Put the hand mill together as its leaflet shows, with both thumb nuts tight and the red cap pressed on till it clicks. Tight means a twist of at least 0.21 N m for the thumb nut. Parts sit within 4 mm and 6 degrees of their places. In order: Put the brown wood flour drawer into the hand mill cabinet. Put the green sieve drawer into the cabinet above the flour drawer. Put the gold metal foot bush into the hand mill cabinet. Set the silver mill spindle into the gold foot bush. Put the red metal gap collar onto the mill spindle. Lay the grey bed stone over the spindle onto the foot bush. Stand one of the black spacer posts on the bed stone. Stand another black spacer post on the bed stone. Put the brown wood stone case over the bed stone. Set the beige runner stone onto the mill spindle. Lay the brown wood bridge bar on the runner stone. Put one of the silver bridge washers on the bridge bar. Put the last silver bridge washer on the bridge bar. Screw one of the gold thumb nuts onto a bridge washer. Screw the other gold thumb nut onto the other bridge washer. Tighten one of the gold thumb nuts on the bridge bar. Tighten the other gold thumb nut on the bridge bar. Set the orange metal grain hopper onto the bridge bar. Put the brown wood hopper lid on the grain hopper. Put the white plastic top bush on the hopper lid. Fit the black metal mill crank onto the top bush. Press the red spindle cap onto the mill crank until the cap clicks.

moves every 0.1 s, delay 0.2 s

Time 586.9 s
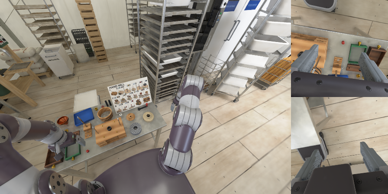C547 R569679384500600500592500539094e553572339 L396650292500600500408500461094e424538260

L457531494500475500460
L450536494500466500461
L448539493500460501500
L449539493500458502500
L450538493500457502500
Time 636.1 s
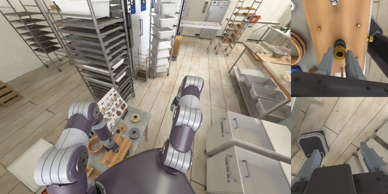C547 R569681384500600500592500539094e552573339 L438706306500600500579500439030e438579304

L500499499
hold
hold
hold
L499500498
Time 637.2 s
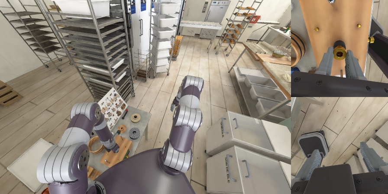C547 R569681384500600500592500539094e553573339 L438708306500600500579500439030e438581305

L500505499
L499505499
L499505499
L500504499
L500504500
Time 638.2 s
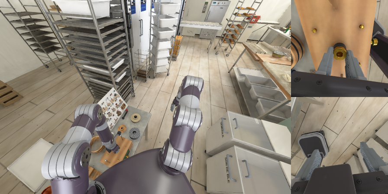C547 R569681384500600500592500539094e553573339 L438712306500600500579500439030e438585307

hold
hold
hold
L500499500500500500517
hold
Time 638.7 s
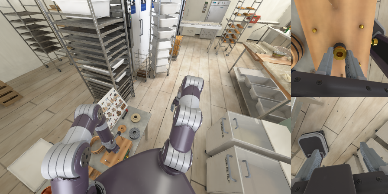C547 R569681384500600500592500539094e553573339 L438712306500600500579500439030e438585306

hold
hold
hold
L499489498
L499472498500499500500
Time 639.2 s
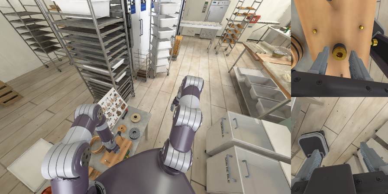C547 R569681384500600500592500539094e552573339 L438712306500600500579500439047e438585306

L498461498500498500500
L497457496500497500500
Re500501499 L489461491500496500500e491463483
Re500502500 L479469486499496500500e482470485
L467477479499495500500
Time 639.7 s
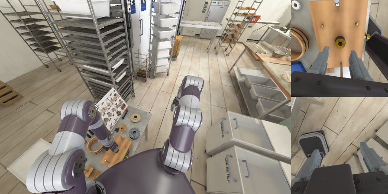C547 R569681384500600500592500539094e552573339 L436694305500600501582501442047e437567298

L455481472499494500481
L448486467500493500500
L445491464500492500500
L446494464499492500500
L448494465499493500500
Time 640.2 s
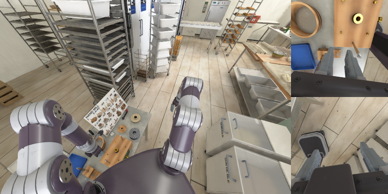C547 R569682384500600500592500539094e553574339 L416686293500600501587500451028e421559288

Re500499500 L452495467500494500500e473499461
L456497471500495500500e480502463
Re499501501 L466501479500496500500e485505474
L478507485
L489508492
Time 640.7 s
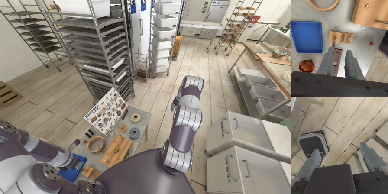C547 R569680384500600500592500539094e553572339 L391682277500600501592500461028e403556270

hold
hold
hold
hold
L500500498
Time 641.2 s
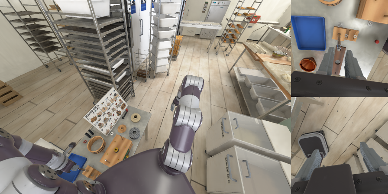C547 R569680384500600500592500539094e553572339 L387684274500600500592500461028e399559267

hold
L499500498
hold
hold
L500501499
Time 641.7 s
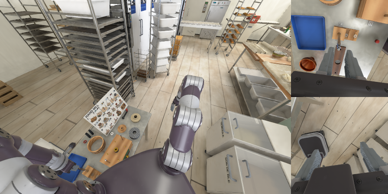C547 R569680384500600500592500539094e553572339 L387684274500600500592500461028e398559267

L499509498
L498517498
L497520498
L498520498
L499518497
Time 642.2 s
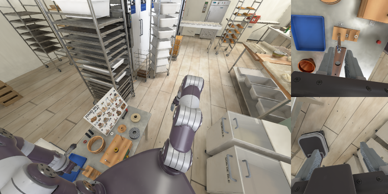C547 R569680384500600500592500539094e553572339 L386691274500600500592500461028e394564268

L500514498
L501508499
hold
hold
L500499499500500500472
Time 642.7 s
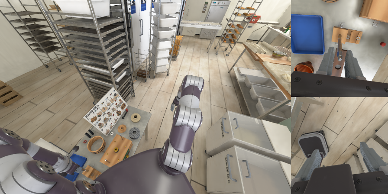C547 R569680384500600500592500539094e553572339 L386697273500600500592500461028e391570270

hold
hold
hold
hold
hold
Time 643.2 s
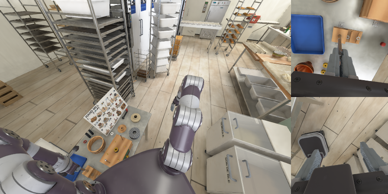C547 R569680384500600500592500539094e553572339 L386697273500600500592500461009e391570270

hold
hold
L500499500
hold
hold
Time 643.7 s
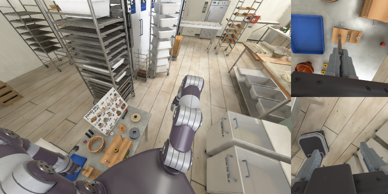C547 R569680384500600500592500539094e553572339 L386697274500600500592500461009e391570270

hold
L499484498e510486493
L500468498e520472488
L505459502e528465488
L512457507
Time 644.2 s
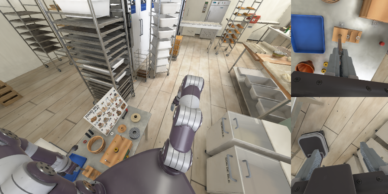C547 R569679384500600500592500539094e553572339 L386690273500600500592500461009e396564267

L524461514
L535467520
L544474526
L550479529501500499500
L553481531
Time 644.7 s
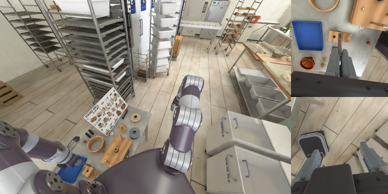C547 R569680385500600500592500539094e553572339 L400672282499600499592501461009e415548267

L554482532
L553483532
L551483532
L545487527
L536493521
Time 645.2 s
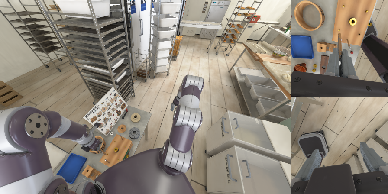C547 R569680384500600500592500539094e552572339 L427663300499600500592501462009e435543270

L523503514
L512510506
L505508501
hold
hold
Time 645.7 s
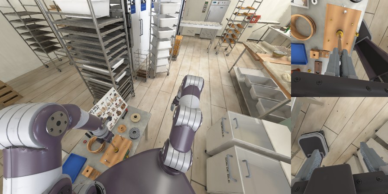C547 R569680384500600500592500539094e552572339 L438664306500600500592500462009e440544274

L500499498
hold
hold
hold
L499500498
L498502497
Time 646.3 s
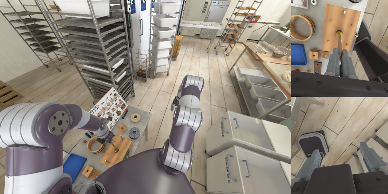C547 R569680384500600500592500539094e552572339 L439664307500600500592500462009e440545275

L498502496
L498502496
L498503497
L499504498
L499504498
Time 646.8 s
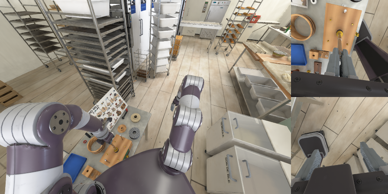C547 R569680384500600500592500539094e553572339 L438666306500600500592500461009e440546276

L499504498
L500504498
L500505498
L500504499
L499504499
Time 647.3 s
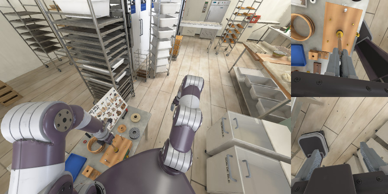C547 R569680384500600500592500539094e553572339 L438669305500600500592500462009e440548278

L499504499
L499504498
L499504498
L499504498
L500504498
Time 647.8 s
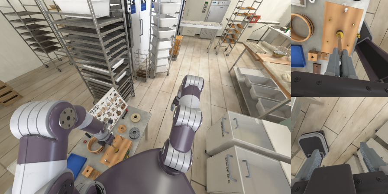C547 R569680384500600500592500539094e553572339 L438672305500600500592500462009e440549280

L500505498
L499505498
L499504499
L499504499
L499505499
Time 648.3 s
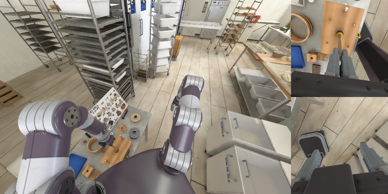C547 R569680384500600500592500539094e552572339 L438675305500600500592500462009e439551282

L499499499
hold
L499499499
hold
hold
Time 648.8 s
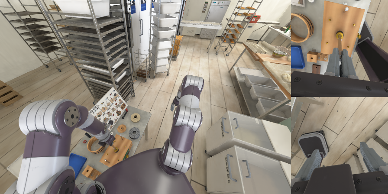C547 R569680384500600500592500539094e552572339 L438675306500600500592500462009e439551282

hold
L500500498500500500519
hold
hold
L499499499
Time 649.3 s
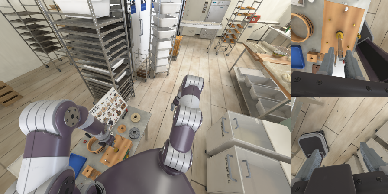C547 R569680384500600500592500539094e552572339 L438675305500600500592500461028e439552283

L499498499500500500516
L499486499
L499471499
L499464498502499500500
L498465499503499499500
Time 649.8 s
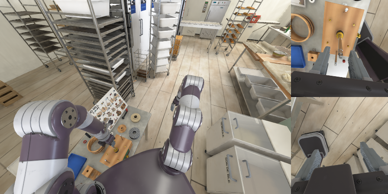C547 R569680384500600500592500539094e553572339 L438669305500600500592500461044e440547277

L491477501504499499500
L482493504504499499500
L469510508506498499500
L459523512509497499500
L451530514511497498500
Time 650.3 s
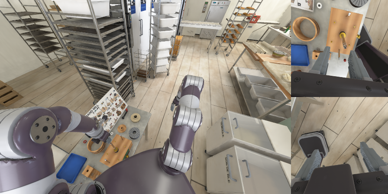C547 R569680385500600500592500539094e552572339 L431661308502600509593501464044e436543270

L447533514513496498500
L446535514515495499500
L446535514517495498500
L448535515517496498500
Re500501502 L449536516517496497500e469553497
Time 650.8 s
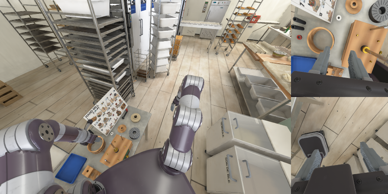C547 R569680384500600500592500539094e553572339 L404679317506595532596504472044e421565269

Re500500502 L450536516518495497500e461549504
Re500499502 L449536516518495497500e459551503
L447536516517495497500
L448536515516495497500
L450538514516496497500
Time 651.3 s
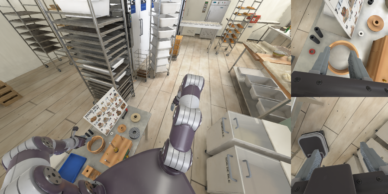C547 R569679384500600500592500539094e553571339 L378698326509581558598503480044e401593269

L453540513515496497500
L461542510512497497500
L471543507509497498500
L484538503507497499500
L494529500
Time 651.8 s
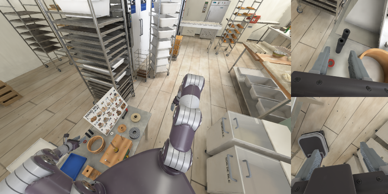C547 R569679384500600500592500539094e553571339 L357718332512566574599500484044e388621269

L499517499502499501500
hold
L500501500
hold
hold
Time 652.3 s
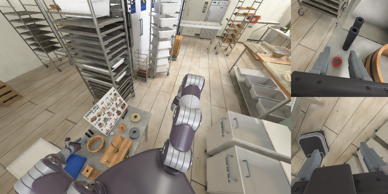C547 R569679384500600500592500539094e553571339 L354729333511562578599500486044e386639267

L500505499
L500514498
L501518498
Re500501502 L500516498e499516500
L500510499500499500500
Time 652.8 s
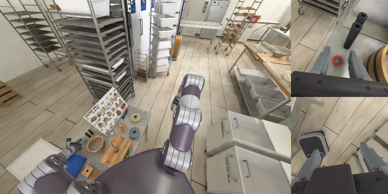C547 R569679384500600500592500539094e553571339 L354734333511562578599500486044e387645267

hold
L500499499
L500499499500500500460
L500499499500500500460
L500499499500500500461
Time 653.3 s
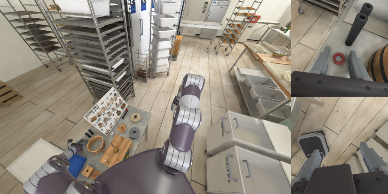C547 R569679384500600500592500539094e553570339 L354737333510562578599500487044e386647267

hold
hold
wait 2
L501484499501501500500
L503469499501503500500
L512457497500507500500
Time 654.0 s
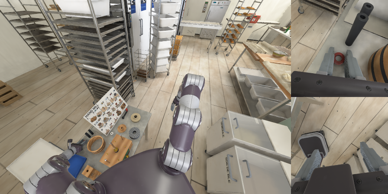C547 R569679384500600500592500539094e553570339 L354736332511562578599500487027e386647267

L523452494500510500500
L535452491500513499500
L544455488500516499500
L550459486500518499500
Re500502500 L554461484500519498500e509454502
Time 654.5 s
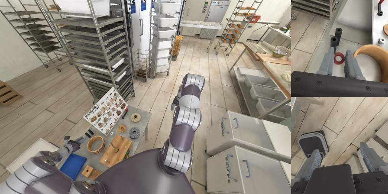C547 R569679384500600500592500539094e553571339 L367712329523562575595501470027e386618268

Re499502499 L554462484500520498500e500451508
L553460484500521499500
L552460485500522499500
L552461485500521498500
L553460484500521498500
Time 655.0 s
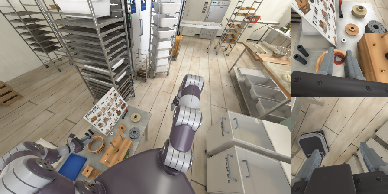C547 R569679384500600500592500539094e553571339 L394692321547562563580501440027e391593270

L552462484500520499500
L552462484500520499500
L552462483500519498500
L550462483500517498500
L548462484500515499500
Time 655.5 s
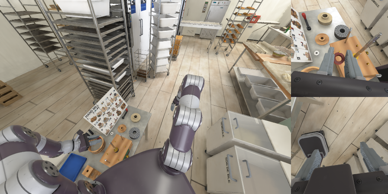C547 R569679384500600500592500539094e553571339 L421672314565562543555501416027e399570275

L541469486500511499500
L532481489500508498500
L520496492500505498500
L510507495500503499500
L503508497
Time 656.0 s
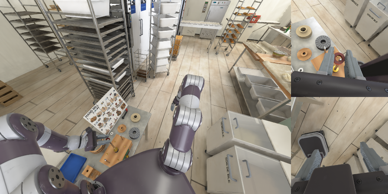C547 R569679385500600500592500539094e552571339 L440660308572562531539500408027e410558275

L501503498
hold
hold
hold
hold
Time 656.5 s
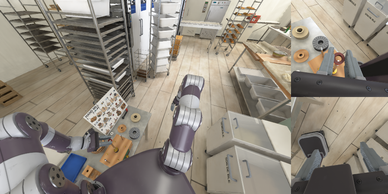C547 R569679384500600500592500539094e553571339 L441662307573562530538500408027e410560276

hold
L498501498
L498503497
L498504497
L498505498
L499505498
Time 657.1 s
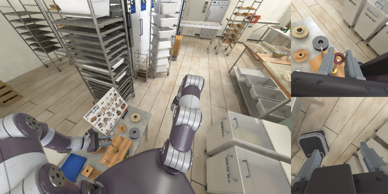C547 R569679384500600500592500539094e553571339 L441663307573562530538500408027e410561276

L499504498
L499504498
L500505498
L500505499
L499504499
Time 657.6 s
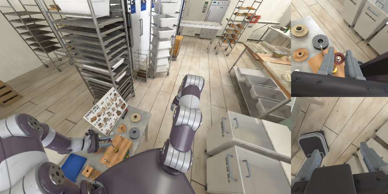C547 R569679384500600500592500539094e553571339 L440666307573562530538500408027e408563277

L499504499
L500504498
hold
hold
hold
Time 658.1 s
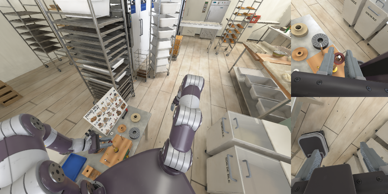C547 R569679384500600500592500539094e553571339 L440669307573562530538500408027e407565278

L500507499
L500515499
L500521499
L500526499
L500535499
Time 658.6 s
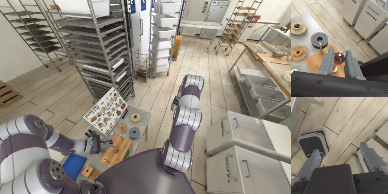C547 R569679384500600500592500539094e553571339 L441674307573561530538500407027e405571281

L499540499
L499535499
L499526498
L499520498
L499518498
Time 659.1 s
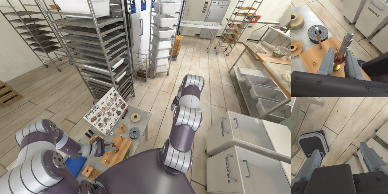C547 R569679384500600500592500539094e553571339 L441692307573561530538499407027e401588286

L499523498
L499528498
L499523499
L500514499
hold
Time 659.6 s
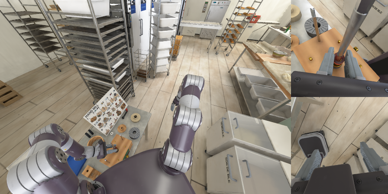C547 R569679384500600500592500539094e553571339 L441705307573561530538500407027e398600288

L500501498
hold
hold
R485505492500496500460 L500499499500500500517
R469513485500491500460 L498498498500500500523
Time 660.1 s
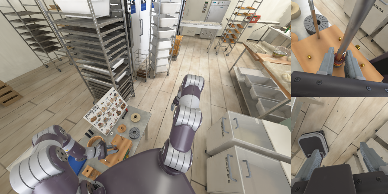C547 R569679384500600500592500539094e553571339 L440706307573562530538500408027e398602288

R455519479501486501468 L488495495
R446523476501482502500 L477491492501501501500
R442525473500478502500 L477491497505505504500
R442525471500475502500 L482494506510511508500
R443525473501473502500 L486498518516517513500
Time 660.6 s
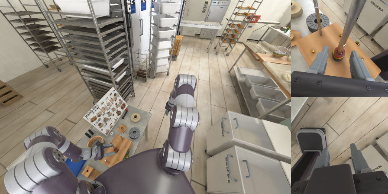C547 R546690374499600500578501563050e541572341 L434703305572563530536504407050e395598285

R442526474501472502500 L488501527520523517500
R441527474501472502500 L487501531523527519500
R442526473502473503500 L487500530523530520500
R443525474502475503500 L487500527523531520500
R444525475502476502500 L489500526522532519500
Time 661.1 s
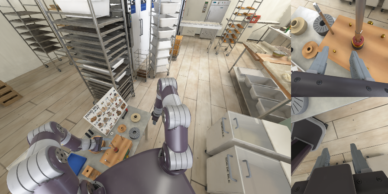C547 R515705360496600500538501592050e520580341 L427704318563573525487541410050e401595289

R448525478501480502500 L492501526521533518500
R454525481501484502500 L495502526519534518500
R469523487501490502500 L501501525518534518500
R482519492500495502500 L506500524517535517500
R493509498 L512500521516536517500
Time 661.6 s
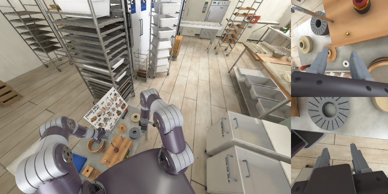C547 R491719349495600501506500600050e502593334 L423705333550584519426553458050e410594296

R498502500 L516501518515537516500
L519501515513538515500
L521500512512538515500
L522500511511538514500
L523500509509539513500
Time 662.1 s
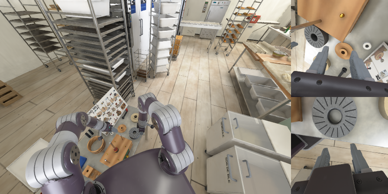C547 R489721349493600500505500600050e501596333 L431706343535593512410530530050e423593301

L525501509508540513500
L526503509507541512500
L527508508505541511500
L527513507504540511500
L522519506503538510500
